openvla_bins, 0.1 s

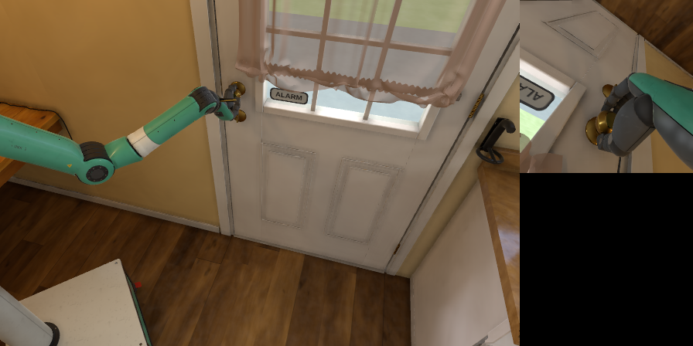R -96 -296 1317, 27 -70 66, -1 69 73, 42, tips 19 27 153, 32 88 154, 6 90 154. Camera 1807, 1 -69 -72

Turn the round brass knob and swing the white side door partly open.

127 132 124 127 127 127 59 129 128 128 128 128 128 128 128 128
